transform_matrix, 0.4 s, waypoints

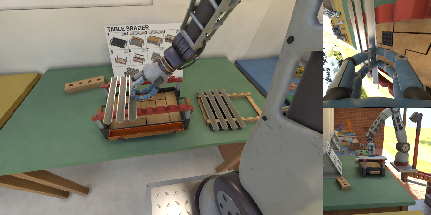R 689 228 155, 0 73 -69, -2 -69 -73, 0, tips 18 -8 145, 18 5 145, -18 6 145, -18 -7 146. Base. Camera 308 179 503, 65 -9 -76, -14 -99 0
matrix: 1.000 -0.016 -0.002 0.689 -0.009 -0.688 0.725 0.228 -0.013 -0.725 -0.689 0.155; gripper: 0.000; thumb: 0.018 -0.008 0.145; index: 0.018 0.005 0.145; middle: -0.018 0.006 0.145; ring: -0.018 -0.007 0.146
base: 0.000 0.000 0.000

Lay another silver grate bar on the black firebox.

matrix: 1.000 -0.009 0.003 0.689 -0.008 -0.690 0.724 0.228 -0.004 -0.724 -0.690 0.155; gripper: 0.005; thumb: 0.018 -0.011 0.145; index: 0.018 0.010 0.146; middle: -0.018 0.010 0.145; ring: -0.018 -0.011 0.146
